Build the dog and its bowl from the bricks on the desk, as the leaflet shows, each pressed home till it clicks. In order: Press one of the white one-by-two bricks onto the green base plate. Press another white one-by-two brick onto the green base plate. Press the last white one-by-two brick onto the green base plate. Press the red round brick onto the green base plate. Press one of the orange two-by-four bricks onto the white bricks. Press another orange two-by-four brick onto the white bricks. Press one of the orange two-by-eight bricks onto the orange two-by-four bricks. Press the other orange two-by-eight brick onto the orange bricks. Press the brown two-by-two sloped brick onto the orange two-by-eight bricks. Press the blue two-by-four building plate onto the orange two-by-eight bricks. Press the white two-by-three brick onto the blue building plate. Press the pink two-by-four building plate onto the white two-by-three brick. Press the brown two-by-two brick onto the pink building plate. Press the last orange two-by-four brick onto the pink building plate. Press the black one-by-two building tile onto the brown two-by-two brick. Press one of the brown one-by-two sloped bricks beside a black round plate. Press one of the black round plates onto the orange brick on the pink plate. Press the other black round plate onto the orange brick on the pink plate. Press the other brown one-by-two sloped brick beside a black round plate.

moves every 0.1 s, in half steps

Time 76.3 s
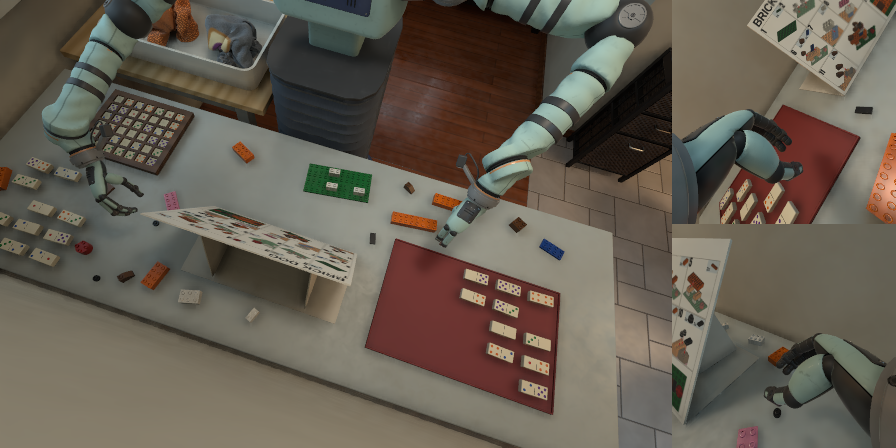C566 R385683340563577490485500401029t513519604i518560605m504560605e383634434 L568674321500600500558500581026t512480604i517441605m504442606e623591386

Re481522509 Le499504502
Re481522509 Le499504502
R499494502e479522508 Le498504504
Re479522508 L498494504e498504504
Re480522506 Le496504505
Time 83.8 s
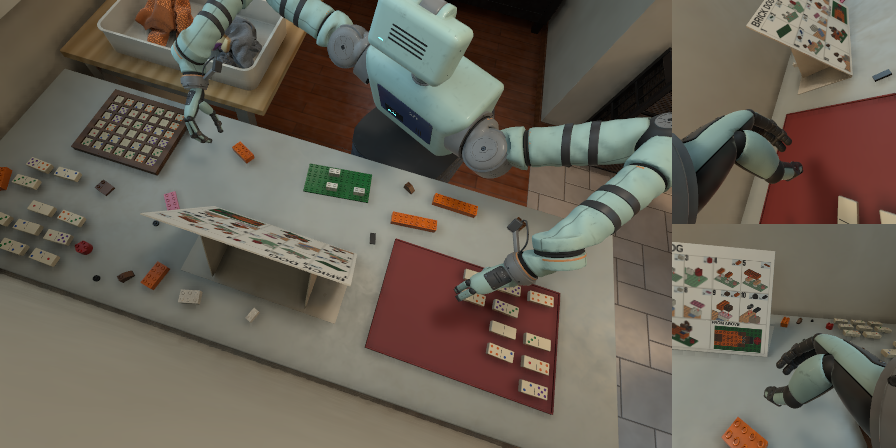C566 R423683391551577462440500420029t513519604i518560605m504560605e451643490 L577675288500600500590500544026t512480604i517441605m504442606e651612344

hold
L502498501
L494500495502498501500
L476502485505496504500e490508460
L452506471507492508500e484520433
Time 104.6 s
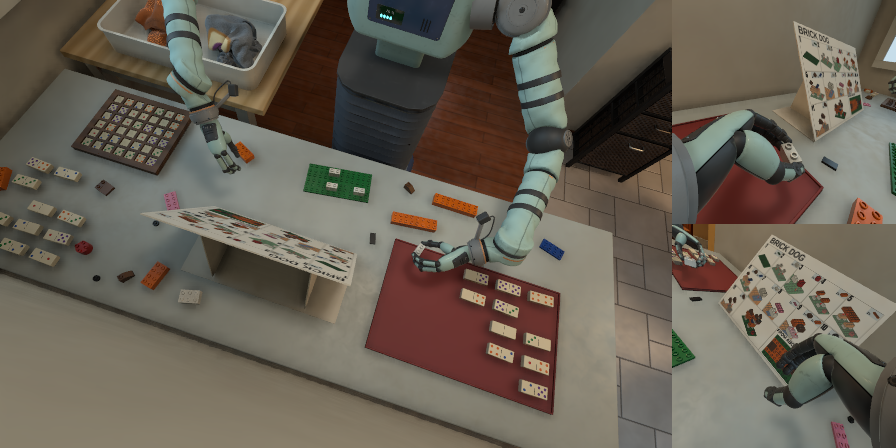C566 R442680369531595498509495401029t513519604i518560605m504560605e416618463 L557692316437559550564503577027t514482604i518442605m504442606e633657376

R532488526500482524500 L443502547500532500500
R533490524500482524500 L443504549497532501500
R533488524498482523500 L441504548497530501500
R531490523498482523500 L441504548500530500500
R529492522499484522500 L441504548500530500500
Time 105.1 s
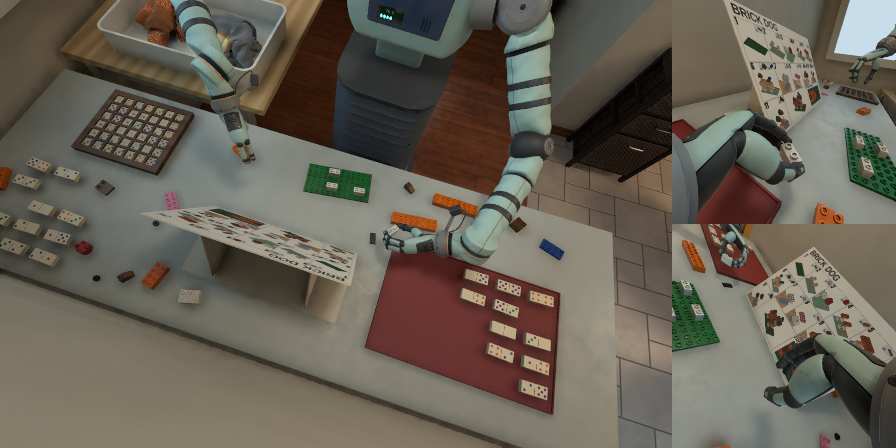C566 R449678375511599500525497403029t513519604i518560605m504560605e415613464 L543694328452560565582504557027t514482604i518442605m504442606e621659372

R521492516500488515500 L442504546497530501500
R513494510500492509500 L442504546497530501500
R508496506 L443506549498530499500
L447510544498528499500t500489498i500507499
L466530531500518500500t499490498i500506499
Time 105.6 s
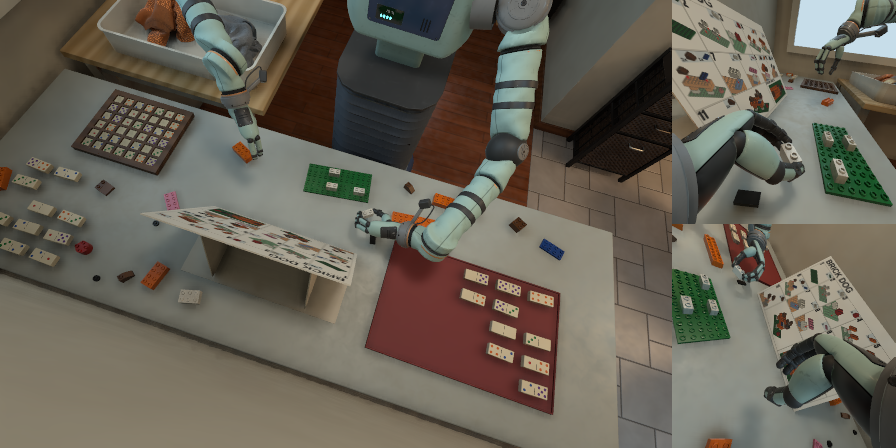C566 R453677378500600500533500406029t513519604i518560605m504560605e415613464 L527697342473560575595504531027t514482604i518442605m504442606e606659369

L486548516500508500500t500489498
L497542507t500488498i500507498
L501526503t501487497m500505498
L504512502i500508498
Lt500491498i499505499m500504499
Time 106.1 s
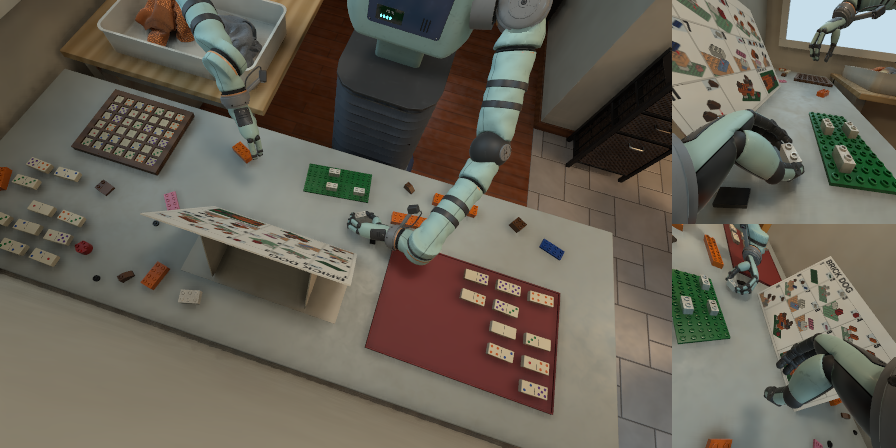C566 R453677378500600500533500406029t513519604i518560605m504560605e415612464 L524707345477560577597504525027t513481604i518442605m504442605e598661371

hold
Lt501491498
hold
hold
hold
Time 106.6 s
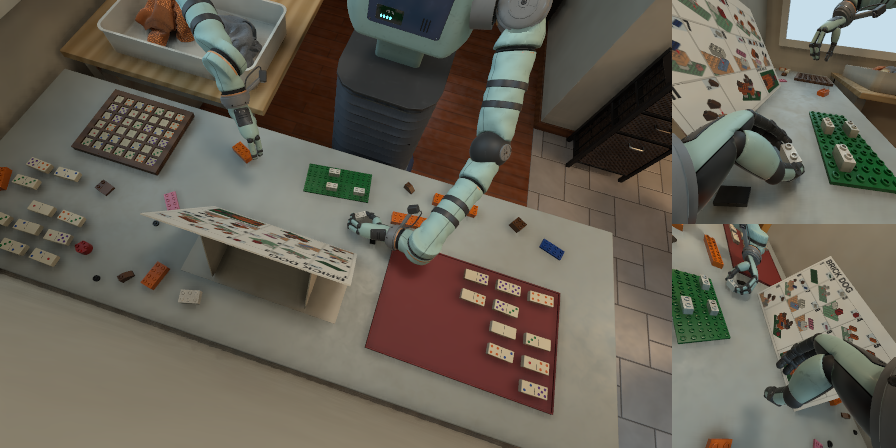C566 R453677378500600500533500406029t513519604i518560605m504560605e415613464 L524707345477560577597504525027t514482604i517442605m504442606e598661371

R504496502
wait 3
L501498503
L501500503
L502502501
L502502501
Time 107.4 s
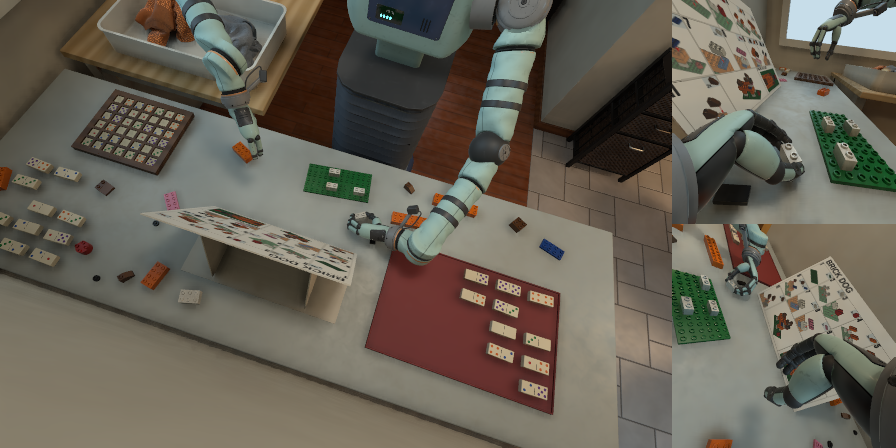C566 R453677378500600500533500406029t513519604i518560605m504560605e415613464 L524708344477560577597504525027t514482604i517442605m504442606e597661371

L501500503
L501500503
L502502501
hold
L501498503
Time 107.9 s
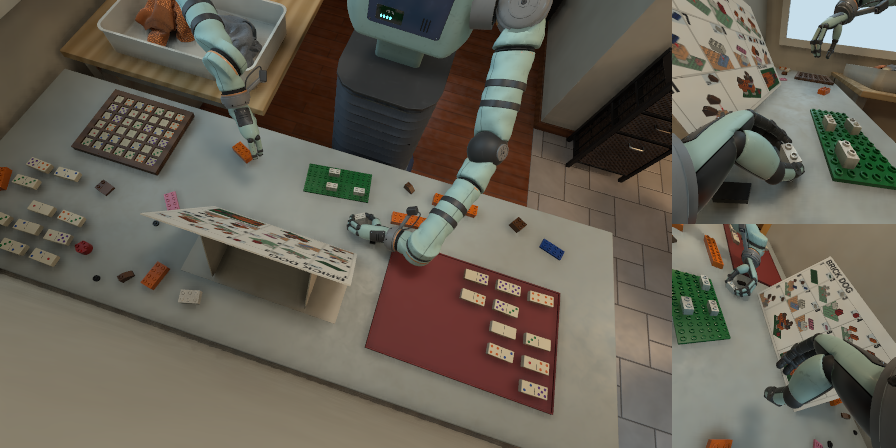C566 R453677378500600500533500406029t513519604i518560605m504560605e415613464 L523709344477560577597504525027t514482604i517442605m504442606e596661371

L501500503
hold
L503496503
Lt499490498i500506498
hold
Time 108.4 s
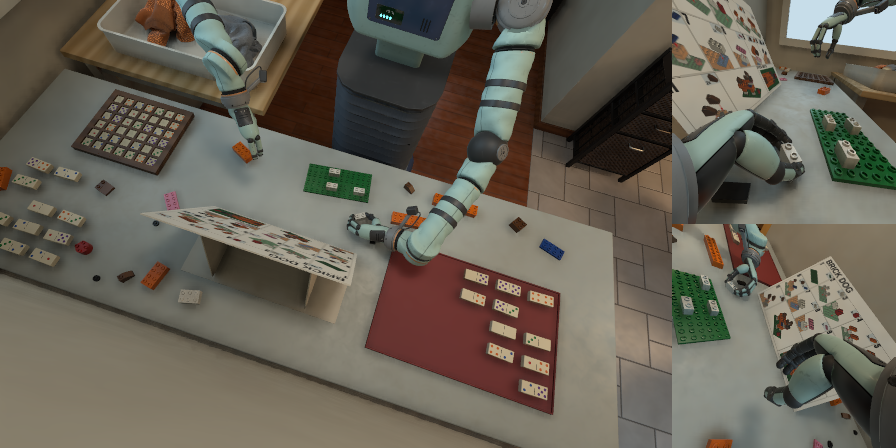C566 R453677378500600500533500406029t513519604i518560605m504560605e415613464 L523709345477560577597504525027t513482604i517442605m504442606e596661371

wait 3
Lt500492499i500504499m500503499
L502496501t500497500i500502500m500501500
Lt500501500i500499500m500499500
Lt500501500i500499500m500499500
Lt500502500i500498500m500498500
Lt500502500i500498500m500497500
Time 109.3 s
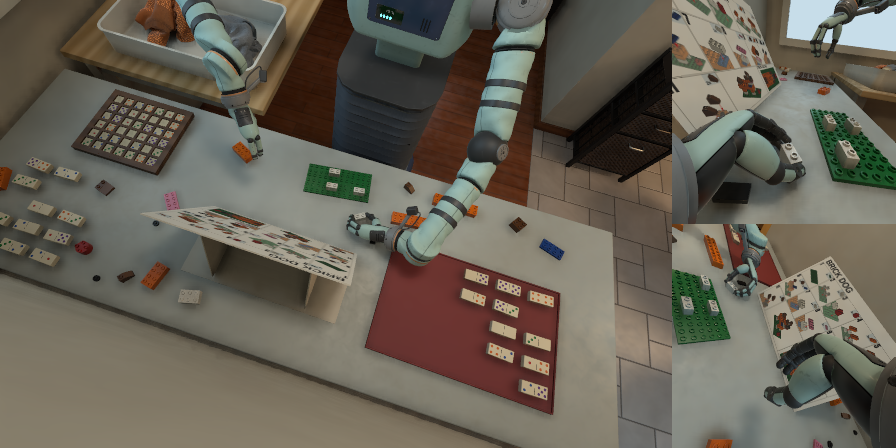C566 R453677378500600500533500406029t513519604i518560605m504560605e415613464 L523709344477560577597504525031t514484605i517440605m504440606e596661371

Lt500505500i500494500m500493500
Li500494500m500492500
Lt499504500i500495500
hold
Lm500500499
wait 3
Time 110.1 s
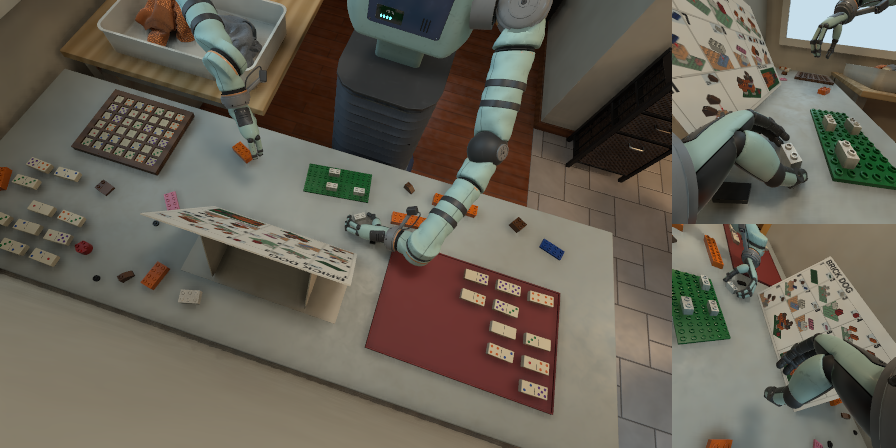C566 R453677378500600500533500406029t513519604i518560605m504560605e415612464 L523709344477560577597504525044t513489605i518433605m504433605e596661371

L501492503
L502482501
L504472502i500499500
L503466503497494497500
L503464503496488494500
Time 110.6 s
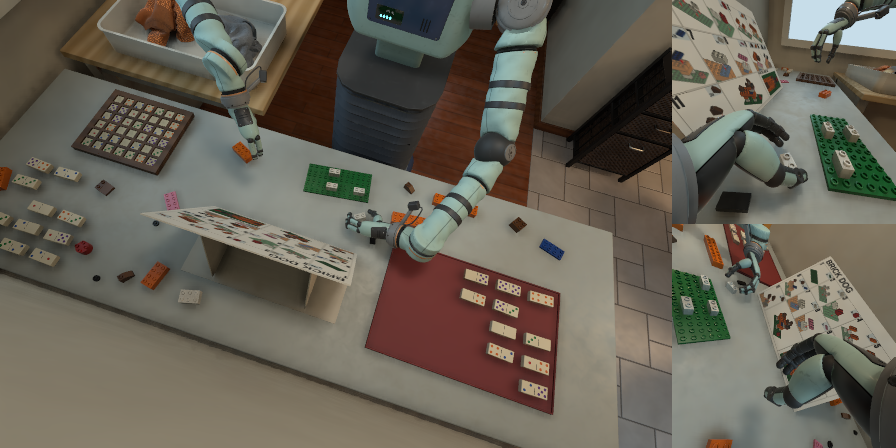C566 R453677378501600500533500406029t513519604i518560605m504560605e415613464 L523703344476562575596503528044t513489605i518432605m504433605e601661371

L505474504494482489500
L505488504493476486500
L503494503493474486500
L503496503491474485500
L504496502491474485500
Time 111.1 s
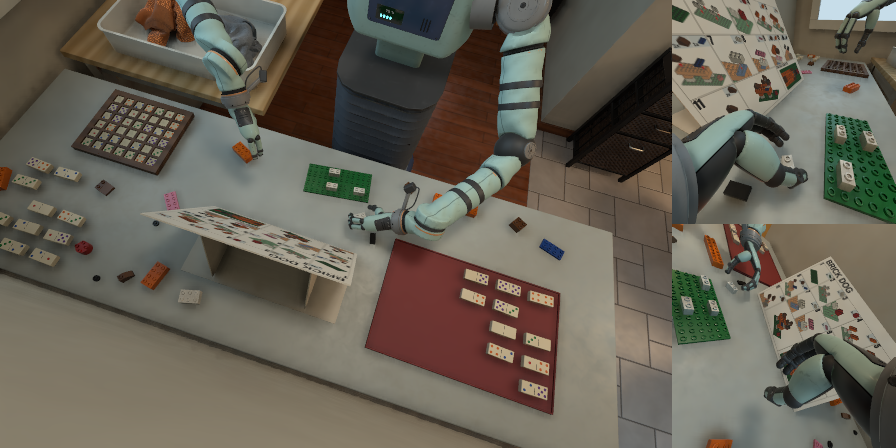C566 R453677378500600500533500406029t513519604i518560605m504560605e415613464 L524701345470571564587492550044t513489605i518432605m504433605e614661372

L501496503491474485500
L500494504492474483500
L502494505492474483500
L503494503491474485500
L501496503491474485500
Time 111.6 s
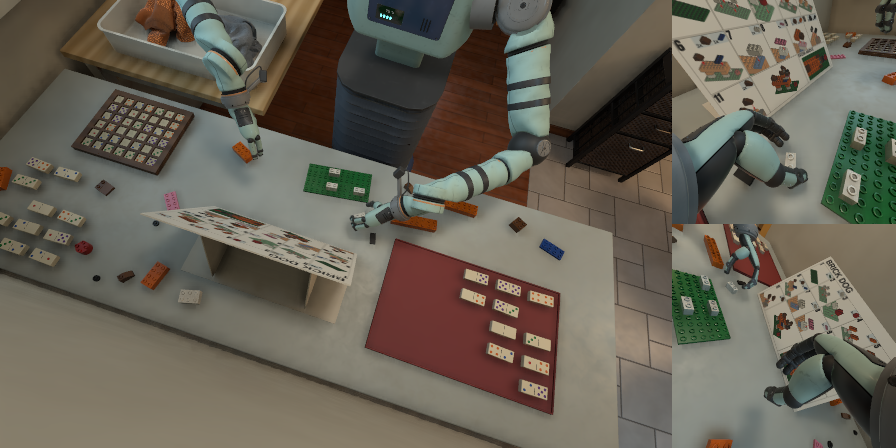C566 R453677378500600500533500406029t513519604i518560605m504560605e415613464 L524701345467580549569485570044t513489605i518432605m504433605e621658371

L500496504492474483500
L500496504492474483500
L500496504491474485500
L500494504491474485500
L501494503492474483500
